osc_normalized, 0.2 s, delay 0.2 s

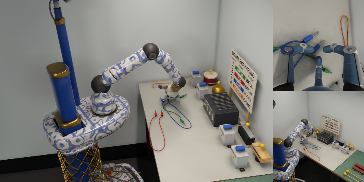R 547 30 32, 8 62 -78, 92 26 30, 28, tips 0 -22 133, 19 11 133, -19 11 133. Base. Camera -485 -1413 1188, 41 75 -53, 86 -51 -6

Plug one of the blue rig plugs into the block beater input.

[-0.002, 0.003, -0.044, 0.000, 0.000, 0.000, 0.61, 0.000, 0.000, 0.000, 0.000, 0.000, 0.000, 0.000, 0.000, 0.000, 0.000, 0.000, 0.000]
